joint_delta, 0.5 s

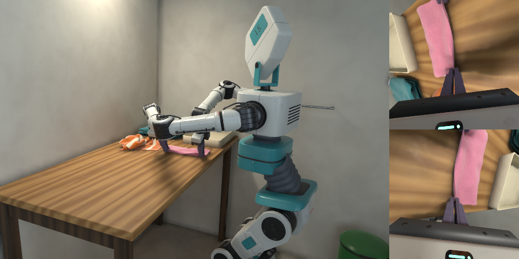R joints 102 -14 -107 88 -84 98 85, 369 25 823, 19 -44 -88, 19 -86 47, 5. L joints 77 29 -75 72 -82 76 -130, 567 71 823, 1 -48 -88, -19 86 -48, 4. Torso joints 263. Base. Camera -400 1242 1290, 54 -81 -23, -82 -56 4

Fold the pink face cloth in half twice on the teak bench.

R505516503513504502495521 L506488500491499503505522
